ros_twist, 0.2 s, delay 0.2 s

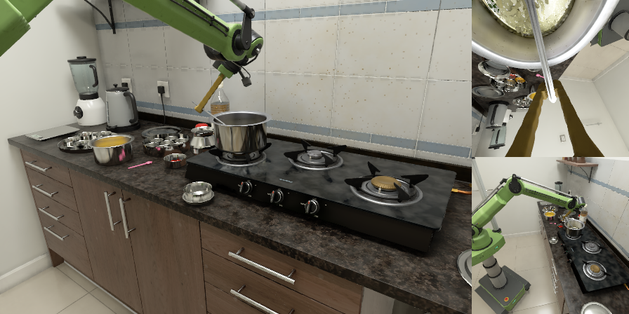R 547 705 247, -60 16 -78, -26 -97 0, 10. Camera 515 -379 472, 12 93 -35, 99 -14 -3

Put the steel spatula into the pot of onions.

twist: {linear: {x: 0.000, y: 0.000, z: 0.000}, angular: {x: 0.00, y: 0.00, z: 0.00}}
gripper: {position: 0.000}
